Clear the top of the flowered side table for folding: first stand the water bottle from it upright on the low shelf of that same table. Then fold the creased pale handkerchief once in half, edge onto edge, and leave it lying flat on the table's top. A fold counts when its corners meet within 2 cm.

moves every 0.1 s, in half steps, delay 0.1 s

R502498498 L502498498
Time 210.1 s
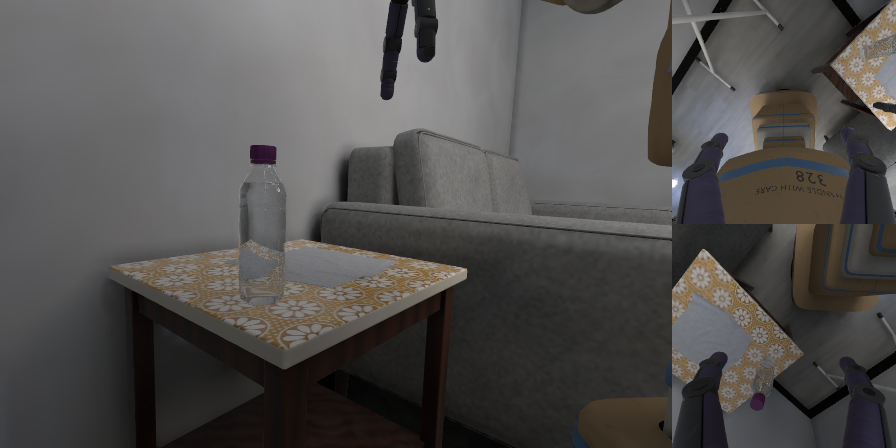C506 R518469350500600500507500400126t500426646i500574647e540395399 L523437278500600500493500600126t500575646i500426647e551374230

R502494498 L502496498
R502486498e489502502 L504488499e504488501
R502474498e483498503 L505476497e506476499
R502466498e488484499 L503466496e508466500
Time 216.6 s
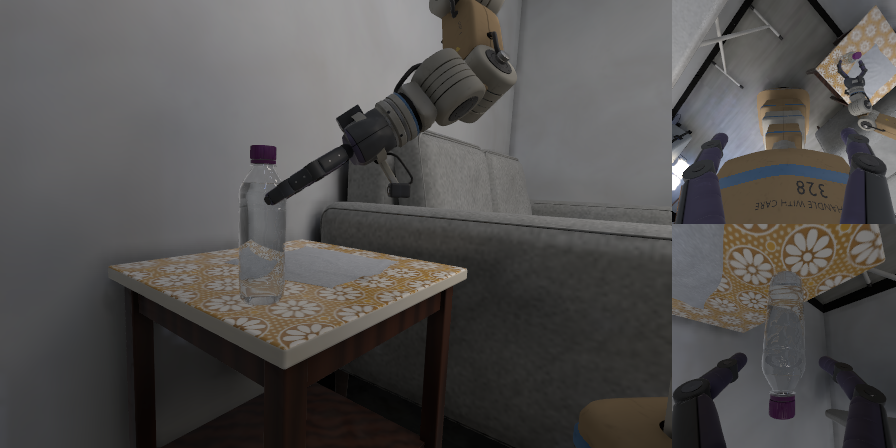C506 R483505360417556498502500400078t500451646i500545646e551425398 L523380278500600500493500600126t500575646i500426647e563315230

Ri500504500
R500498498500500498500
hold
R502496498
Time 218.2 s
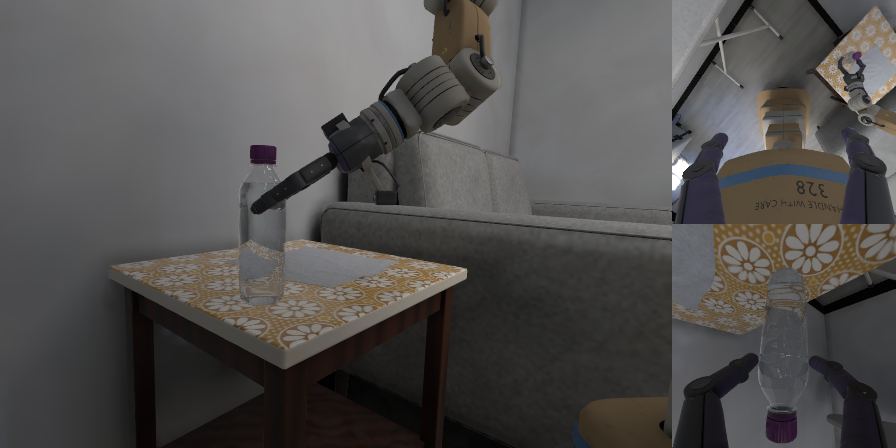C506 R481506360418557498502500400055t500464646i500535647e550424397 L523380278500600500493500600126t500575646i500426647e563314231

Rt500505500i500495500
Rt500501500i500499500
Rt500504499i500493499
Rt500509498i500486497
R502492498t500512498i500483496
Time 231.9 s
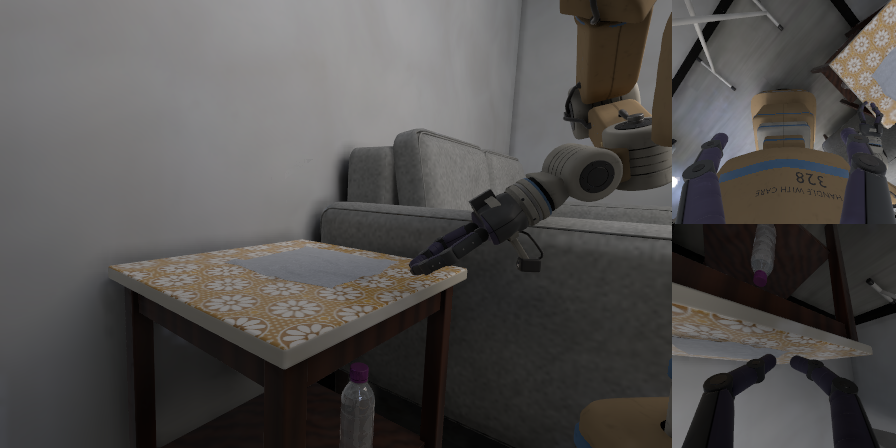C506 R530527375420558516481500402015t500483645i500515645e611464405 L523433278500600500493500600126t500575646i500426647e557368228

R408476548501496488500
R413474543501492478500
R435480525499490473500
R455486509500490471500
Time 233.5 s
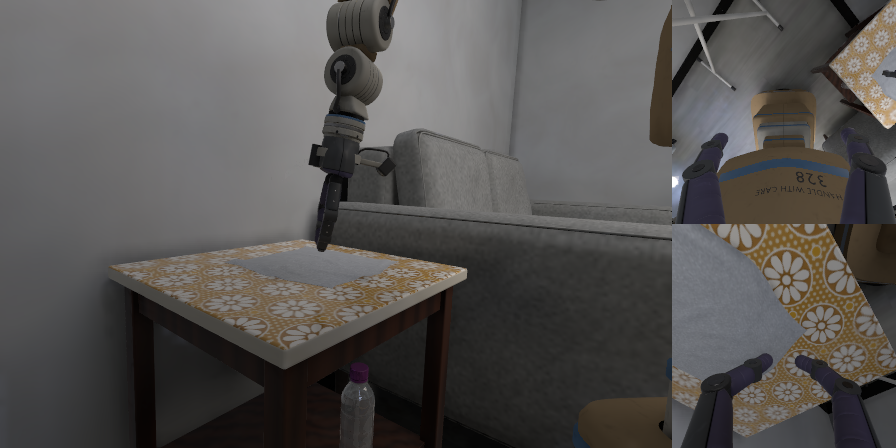C506 R497521383488599501512502401025t500479646i500520647e524398389 L523433278500600500493500600126t500575646i500426647e557368228

R495496493500494482500e482512488
R499496496500496490500
R501496496
hold
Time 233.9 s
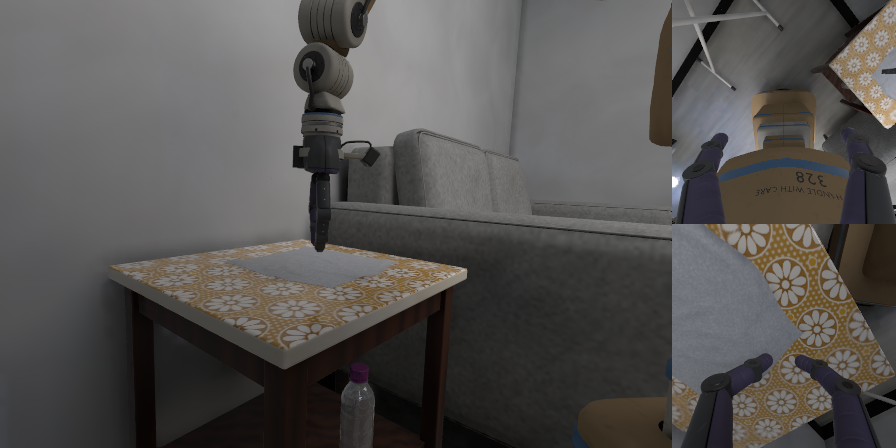C506 R496521382500600500516500401025t500479646i500520647e522399388 L523433278500600500493500600126t500575646i500426647e556367228

hold
R510516500500498502500e498520512
R520534502500494502500e499538526
R523542505500492500500e500544531
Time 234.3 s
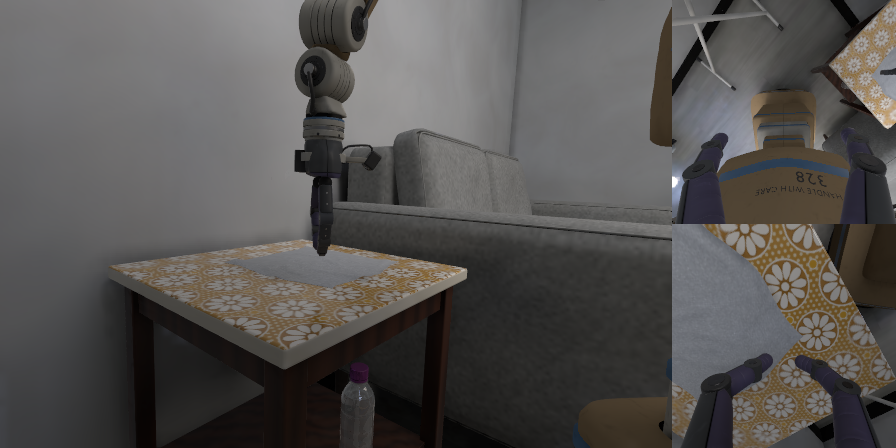C506 R498525382499600500518500402025t500479646i500520647e522403391 L523433278501600500493500600126t500575646i500426647e557368228

R520540504500492500500e500544529
R512534501e498540520
R506524499e497534514
R502512498
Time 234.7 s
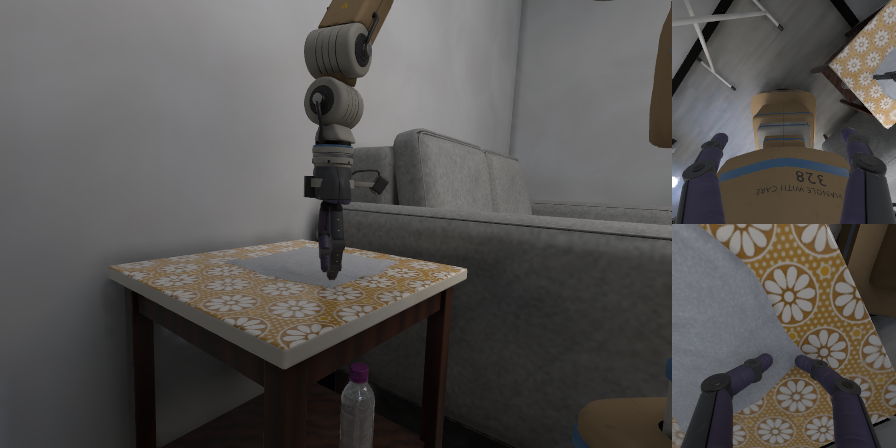C506 R501532383500600500522500402025t500479646i500520647e522409394 L523433278500600500493500600126t500575646i500426647e557368228

hold
hold
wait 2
R502498498
R502500498
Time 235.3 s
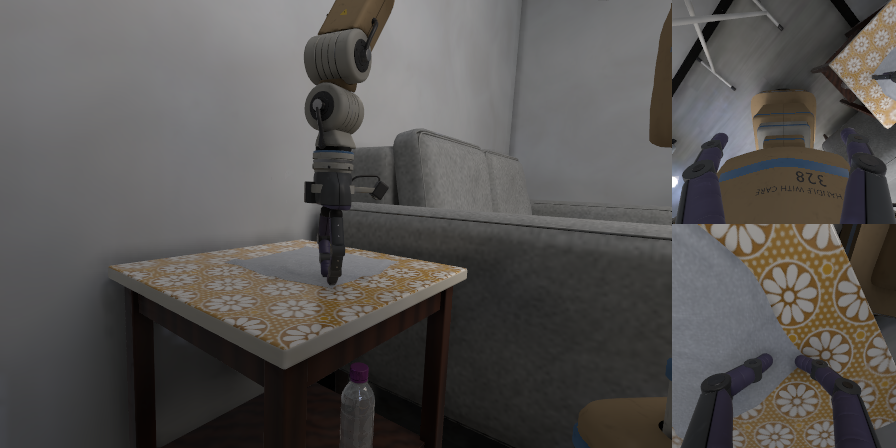C506 R501533383500600500522500402025t500479646i500520647e522412395 L523433278500600500493500600126t500575646i500426647e557368228

hold
R500500500
hold
R502500498
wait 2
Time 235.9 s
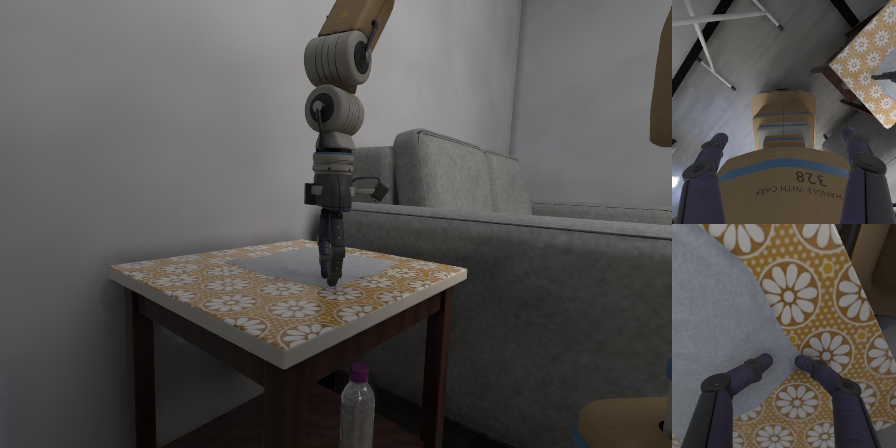C506 R501534383499600500522500402025t500479646i500520646e521412395 L523433278500600500493500600126t500575646i500426647e557368228

R502500500t500505500i500496500
R502500502
R501500504t500505500i500496500
R501500504t500504500i500496500
R501500504t500504500i500496500
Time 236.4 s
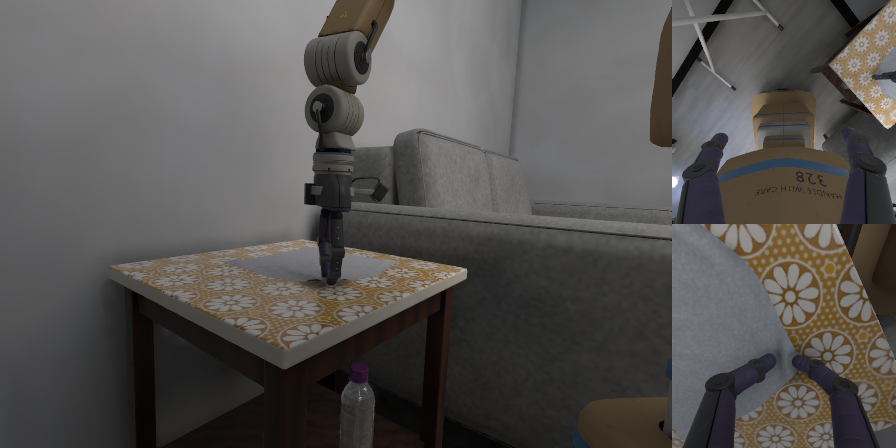C506 R501534383499600500522500402015t500484646i500516646e522412396 L523433278500600500493500600126t500575646i500426647e557368228

R501498506t500504500i500496500
R499500506t500504501i500496501
R499500504t500499500i500500501
R501500504t500508497i500487495
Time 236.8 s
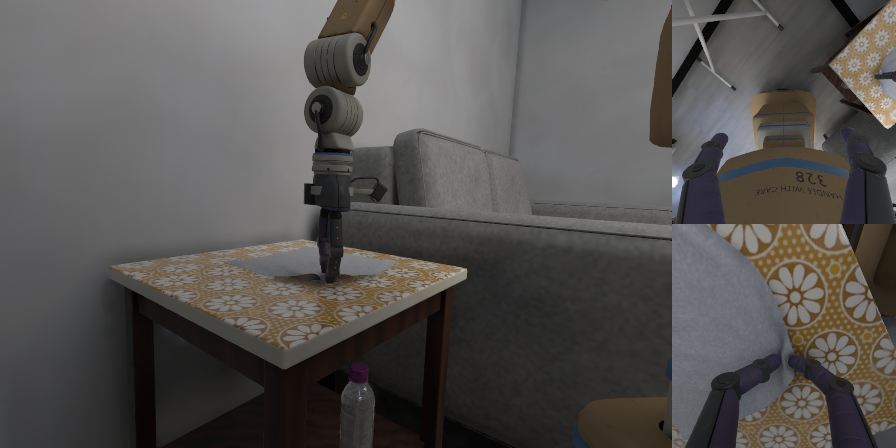C506 R500534385500600500522500402005t500490646i500511646e522412396 L523433278500600500493500600126t500575646i500426647e557368228

R501500506t500516492i500476488
R501498506t500517492i500476487
Rt500513494i500481490
Rt500511495i500483492
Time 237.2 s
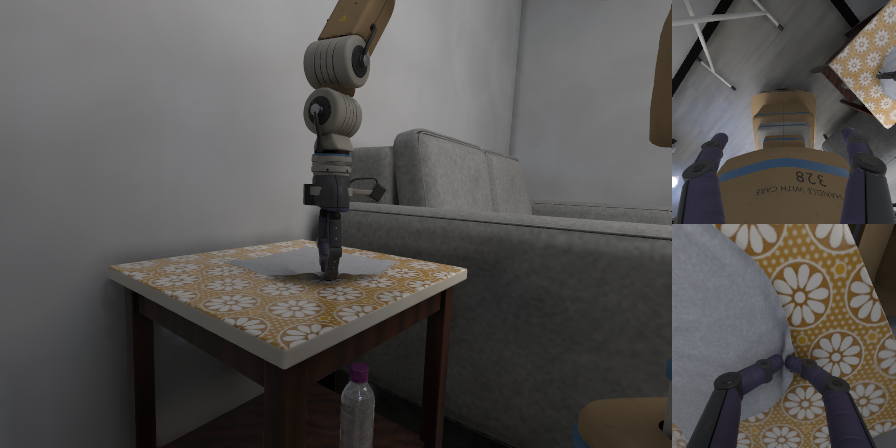C506 R500534386500600500522500402000t500492644i500508645e522413397 L523433278501600500493500600126t500575646i500426647e557368228

Rt500510496i500485493
Rt500509496i500486494
Rt500508496i500487494
R502494500t500506498i500490496
R504484501500502500500t500504498i500493497
R505470503500508500500t500503499i500495498
R512458511500516500500t500502499i500496498
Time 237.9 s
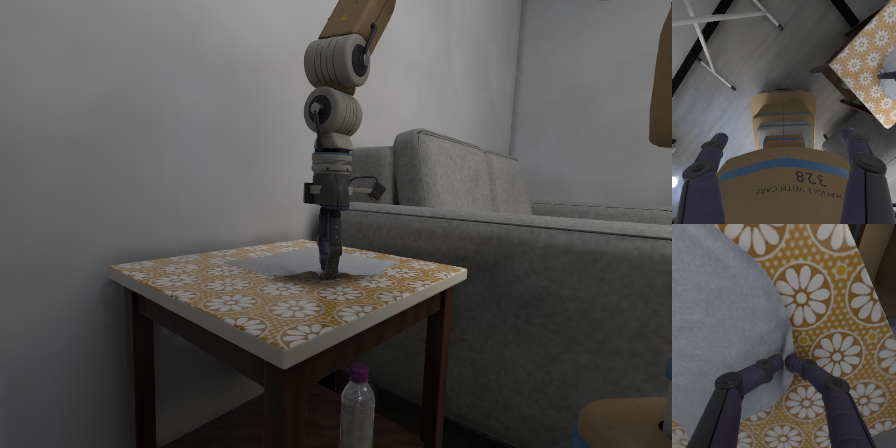C506 R500533386499600500521500402000t500492645i500508645e523412397 L523433278501600500493500600126t500575646i500426647e557368228

R517452518498524500500i500497499
R520458523496532499500t500501500
R521468525494536501500i500498500
R523476525494538501500
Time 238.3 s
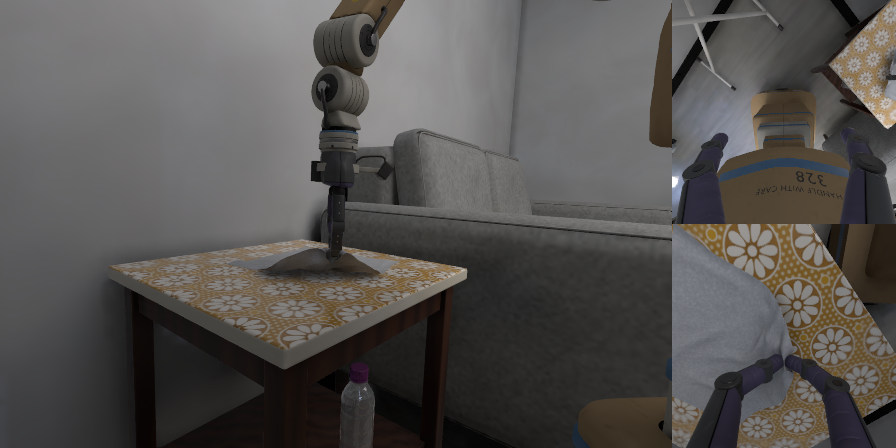C506 R504524390499600498501498400000t500492645i500508645e534405404 L523433278501600500493500600126t500575646i500426647e557368228

R523480525494538501500
R521482525494538501500
R521484525494538501500t500501500i500499500
R523484525494538501500
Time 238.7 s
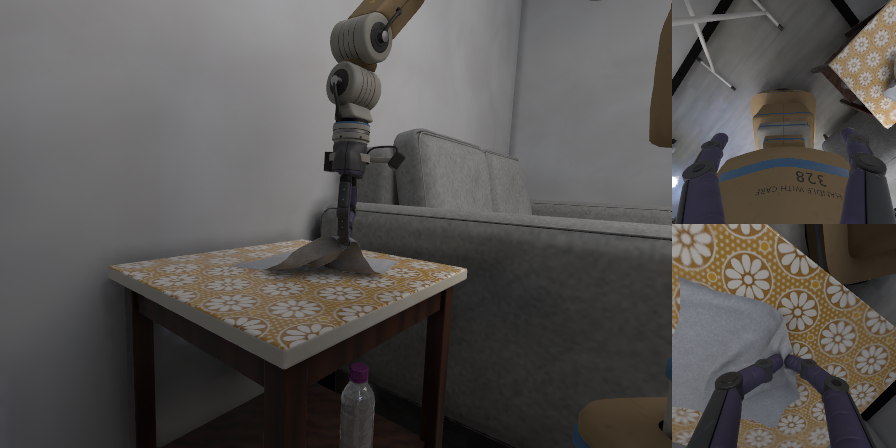C506 R508520396497600493474492404000t500492645i500508646e545405410 L523433278501600500493500600126t500575646i500426647e556368228

R524484523494538501500i500499500e541496517
R522484521496534501500i500499500
R519486518496530501500i500499500
R512490511498518502500i500500499
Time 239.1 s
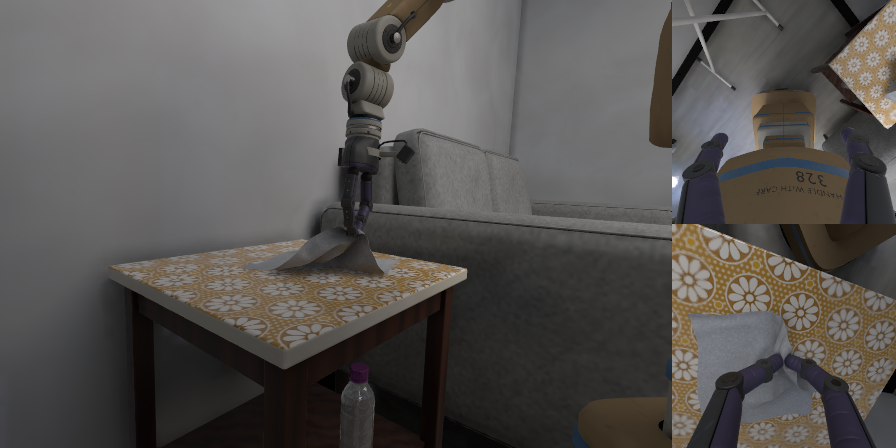C506 R512518400494599490450488414000t500492646i500508646e553404414 L523433278501600500493500600126t500575646i500426647e557368228

R505494505500508500500i500500499
hold
Ri500500501
hold
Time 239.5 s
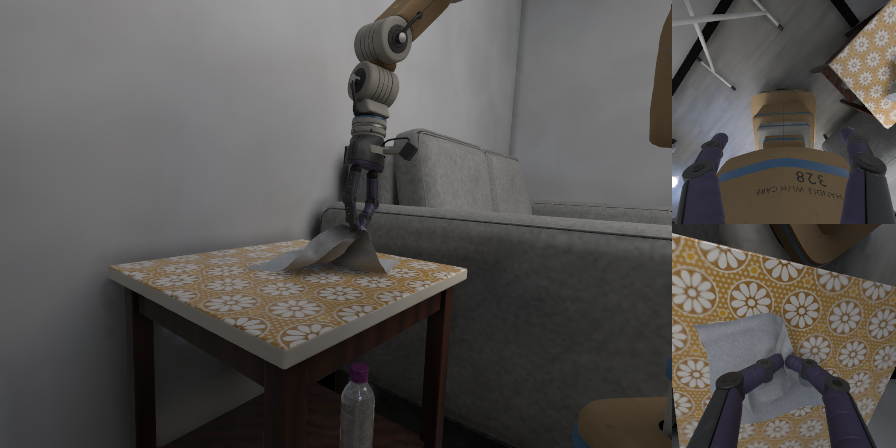C506 R513517402493599489445487418000t500492646i500509646e554404414 L523433278501600500493500600126t500575646i500426647e556368228

hold
hold
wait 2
R510498510497508504500
R520502523492520507500
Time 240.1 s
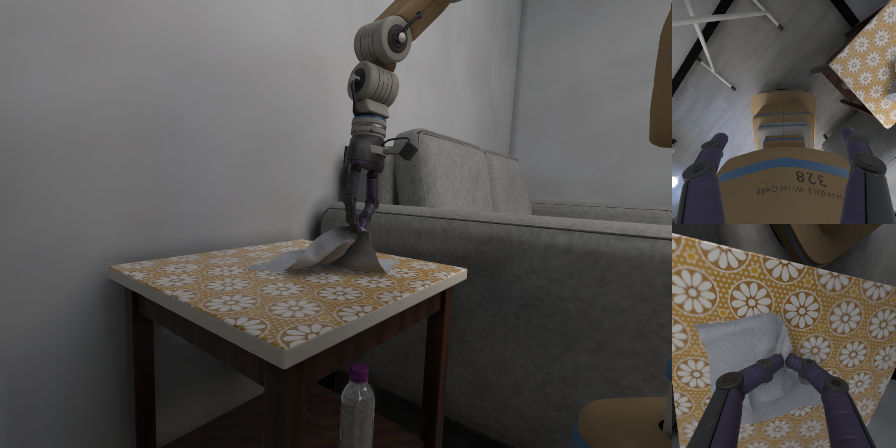C506 R513517403492599489443486419000t500492646i500509647e556404414 L523433278501600500493500600126t500575646i500426647e557368228

R526504530490528510500
R530504533489530512500
R533506536489534514500
R535508538489534514500
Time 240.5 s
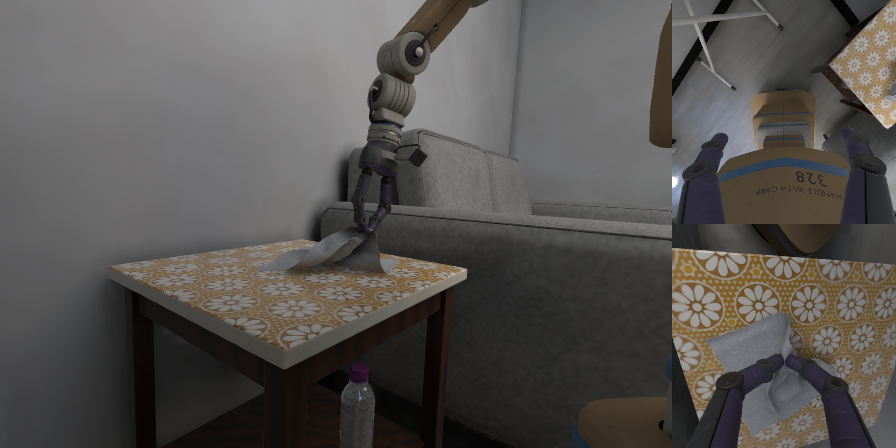C506 R518518408483597484431477432000t500492646i500509647e563404416 L523433278501600500493500600126t500575646i500426647e556368228

R535512540488534516500
R533516540488532518500
R530524533488528518500
R527530528488522518500
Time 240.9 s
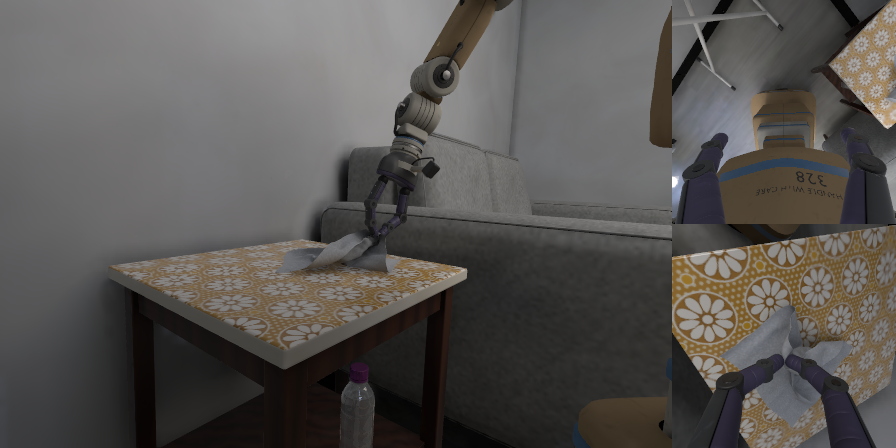C506 R525523417466592481420461455000t500492646i500509647e572407418 L523433278501600500493500600126t500575646i500426647e556368228

R522530523490514518500
R519526516492510517500
R511512508
R506502501
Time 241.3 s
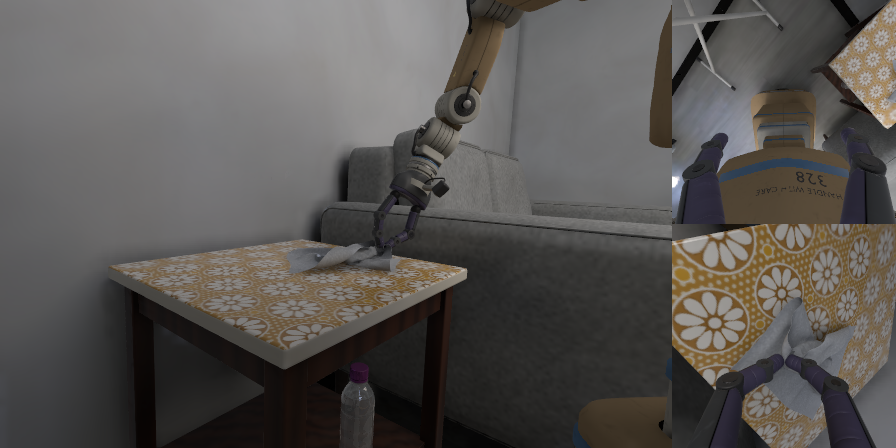C506 R528528421455587479421451464000t500492646i500509647e574413420 L523433278501600500493500600126t500575646i500426647e556368228

hold
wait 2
Rt500497501i500502500
Rt500491501i500507500
Rt500488501i500511500
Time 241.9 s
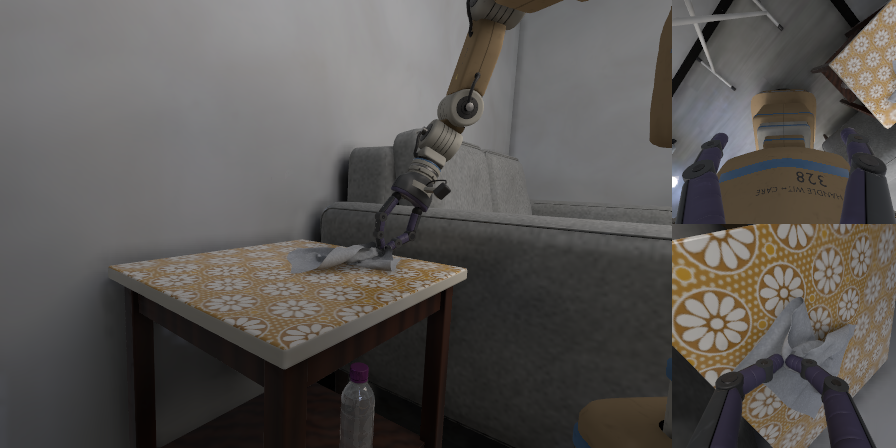C506 R528528421455587479421451464003t500491646i500510647e575414420 L523433278500600500493500600126t500575646i500426647e556368228

Rt500490500
hold
hold
hold
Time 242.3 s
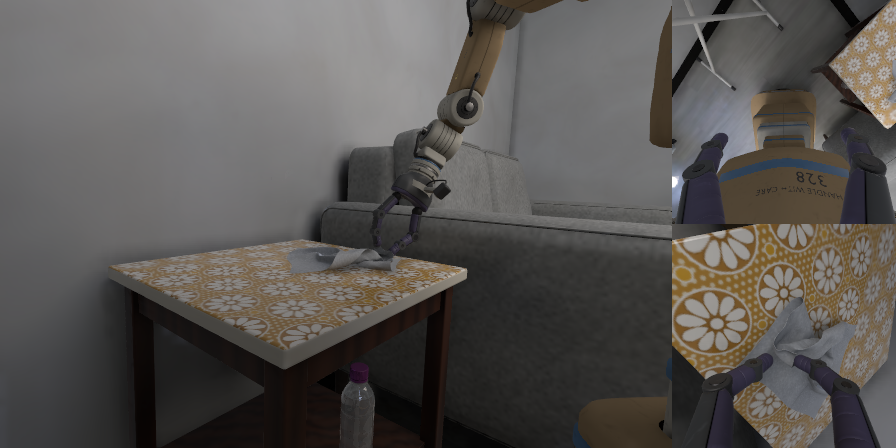C506 R528528421455587479421451464024t500479646i500520647e575414420 L523433278500600500493500600126t500575646i500426647e556368228

R500494498
R500480498503500495500
R498466500506498489500
R494460499509492486500
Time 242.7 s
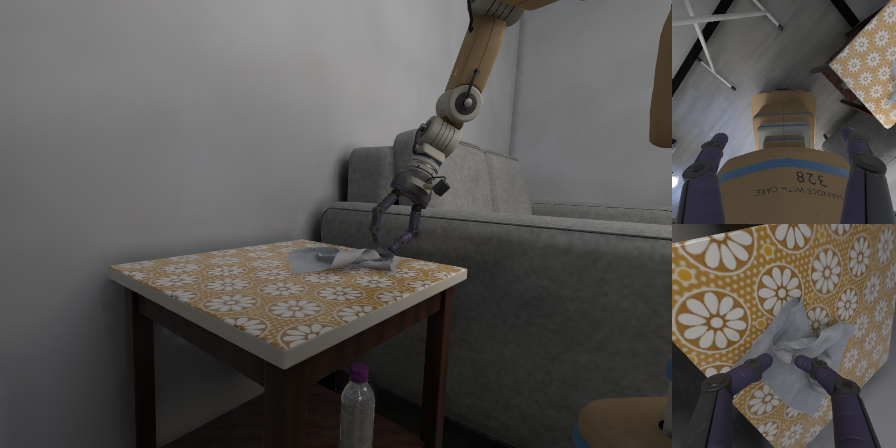C506 R528526421457588481420453463025t500479646i500520647e575412420 L523433278500600500493500600126t500575646i500426647e556368228

R490464498510484484500
R486466497512476484500
R485470495512470484500
R481472494512468484500
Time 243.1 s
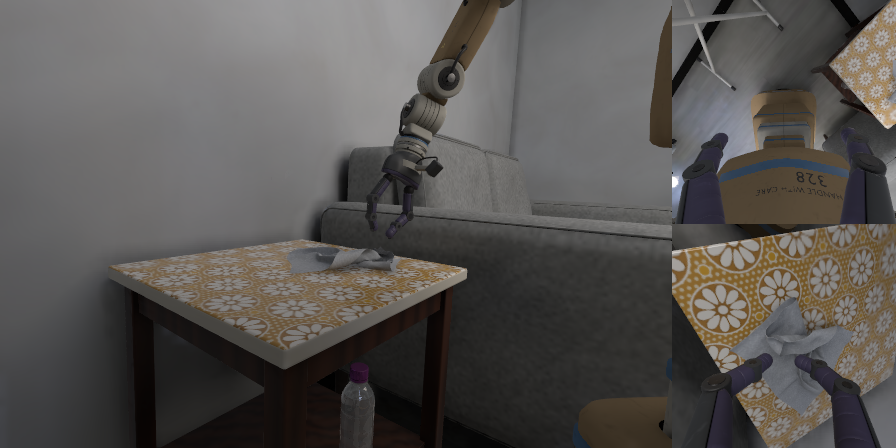C506 R525519421471594483422467447025t500479646i500520647e571403416 L523433278500600500493500600126t500575646i500426647e556368228

R477476495512466484500
R466480495512468484500
R453484492513470484500
R430492485513476486500e422516490
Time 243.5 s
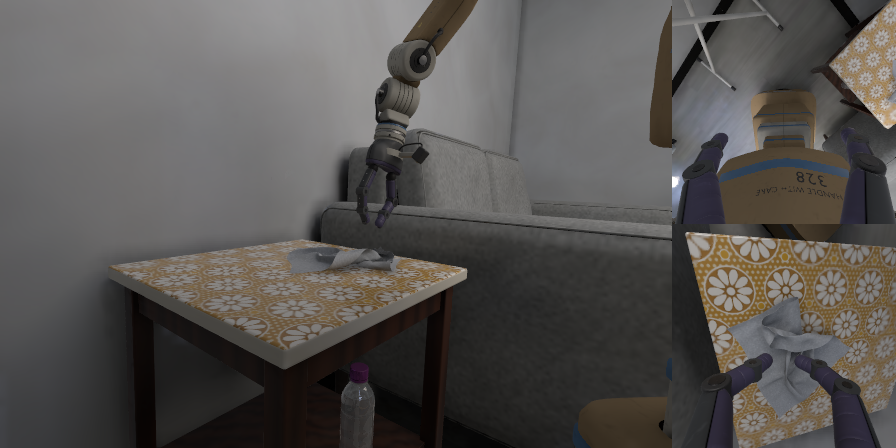C506 R520516420484598486432479430025t500479646i500520647e565401415 L523433278500600500493500600126t500575646i500426647e557368228

R410502483513484488500e405526484
R398510481512490490500e389530473
R398512479512494492500e391530463
R406512478509496494500e399528454
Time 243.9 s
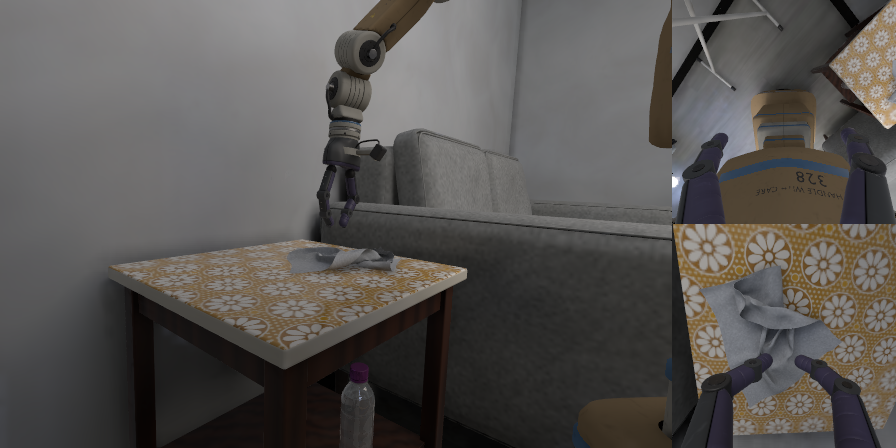C506 R501517418495600493439492421025t500479646i500520647e547405411 L523433278500600500493500600126t500575646i500426647e557368228

R414512480509496496500
R432510484507496497500
R448506487504498499500
R471502492
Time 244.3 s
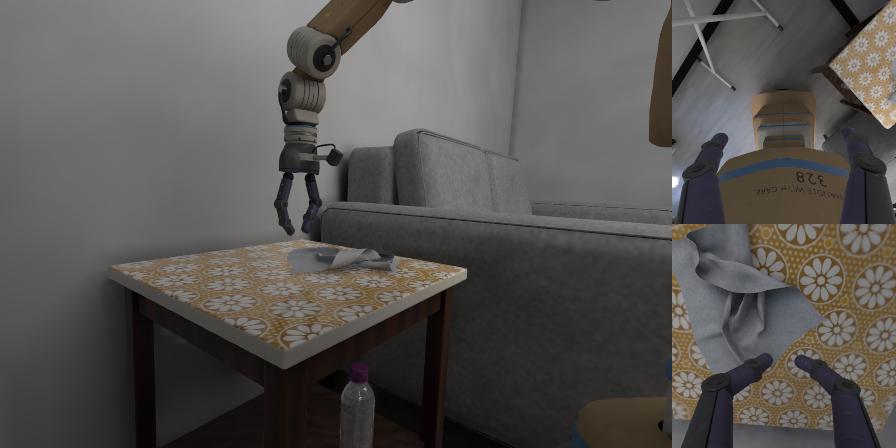C506 R485520414500600499441499419025t500479646i500520647e528411402 L523433278500600500493500600126t500575646i500426647e556367228

hold
hold
R504494501502500500500
hold
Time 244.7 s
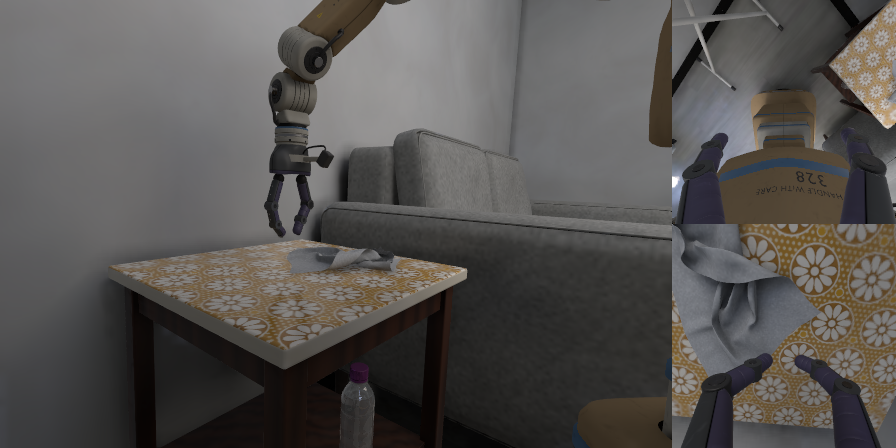C506 R482521414499600499441499419025t500479646i500520647e525412399 L523433278500600500493500600126t500575646i500426647e557367228

R502496498
R503498496
R510506482500502500500
R519516467500504500500
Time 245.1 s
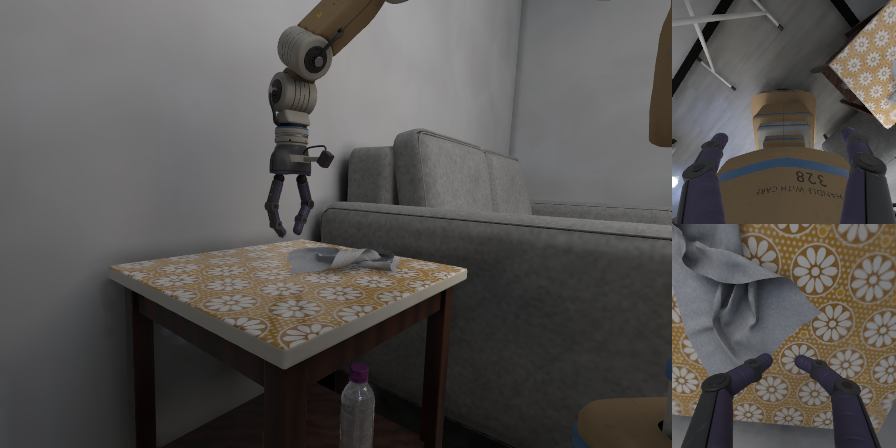C506 R482521413499600500441500419025t500479646i500520647e525412399 L523433278500600500493500600126t500575646i500426647e556368228

R525524456500506500500
R528526455500506500500
R527526457500506500500
R522526462
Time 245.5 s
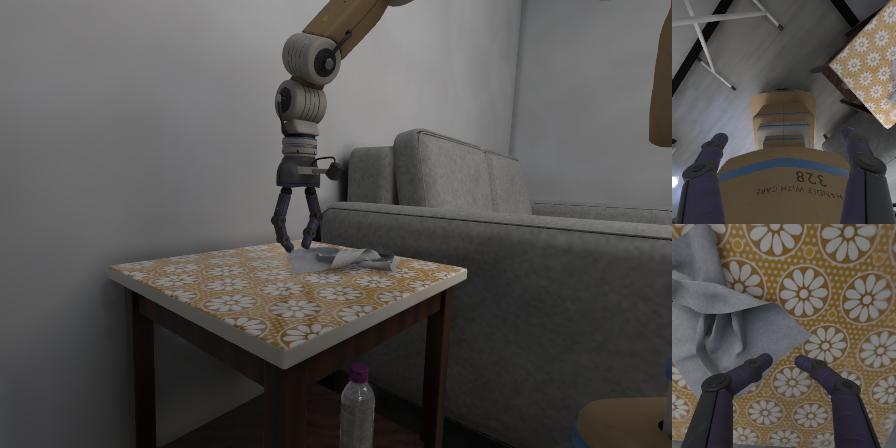C506 R487527405500600500438500422025t500479646i500520647e525413400 L523433278500600500493500600126t500575646i500426647e556368228

R516526475500504500500
R508524489
R503512496
hold
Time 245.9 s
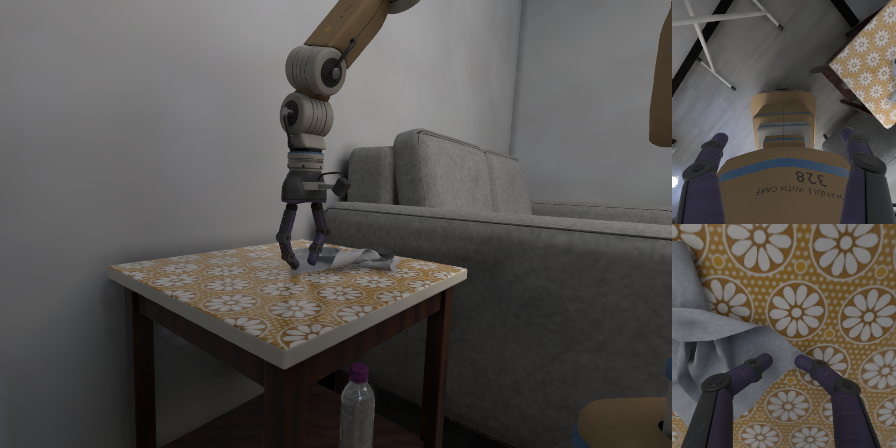C506 R490533401500600500436500423025t500479646i500520647e524416400 L523433278500600500493500600126t500575646i500426647e556368228

R502496498
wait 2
R500498500
hold
R502500498
